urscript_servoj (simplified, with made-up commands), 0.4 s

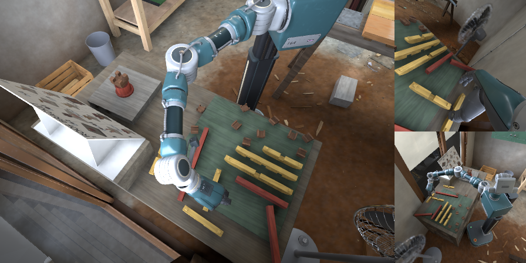R joints 87 62 -94 54 129 -72 -76, 588 -433 998, -1 0 -100, 51 86 0, 74, tips 15 2 125, 24 91 125, 6 91 125, -10 40 66, -21 39 60. Torso joints 742. Base. Camera 722 -497 1707, -46 8 -88, 17 99 0
servoj([1.5180, 1.0892, -1.6456, 0.9355, 2.2508, -1.2586, -1.3278])
rq_move(58)
set_thumb([0.015, 0.002, 0.125])
set_index([0.024, 0.091, 0.125])
set_middle([0.006, 0.091, 0.125])
set_ring([-0.010, 0.040, 0.066])
set_little([-0.021, 0.039, 0.060])
set_torso([0.742])
set_base([0.000, 0.000, 0.0000])

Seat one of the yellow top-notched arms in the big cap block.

servoj([1.3719, 1.0519, -1.6246, 0.8713, 2.3013, -1.1733, -1.4348])
rq_move(57)
set_little([-0.021, 0.039, 0.059])
set_torso([0.740])
set_base([0.000, 0.000, 0.0001])
